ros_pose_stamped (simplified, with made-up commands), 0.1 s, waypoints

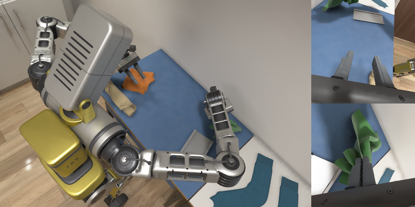R 533 -343 936, 39 -29 -87, 77 -42 48, 2. L 391 60 966, 0 -85 -53, -100 0 0, 39. Base. Camera -84 -361 1789, 45 28 -85, 67 -73 11
right_pose: {position: {x: 0.5334, y: -0.3432, z: 0.9362}, orientation: {x: 0.836, y: 0.488, z: 0.101, w: 0.231}}
right_gripper: {position: 0.0022}
left_pose: {position: {x: 0.3915, y: 0.0596, z: 0.9662}, orientation: {x: 0.618, y: -0.618, z: 0.344, w: 0.342}}
left_gripper: {position: 0.0390}
base: {forward: 0.0000, left: 0.0000, turn_left: 0.000}

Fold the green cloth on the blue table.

right_pose: {position: {x: 0.5230, y: -0.3329, z: 0.9878}, orientation: {x: 0.823, y: 0.532, z: 0.077, w: 0.185}}
right_gripper: {position: 0.0046}
left_pose: {position: {x: 0.3914, y: 0.0596, z: 0.9664}, orientation: {x: 0.618, y: -0.618, z: 0.344, w: 0.342}}
base: {forward: -0.0002, left: 0.0000, turn_left: 0.000}
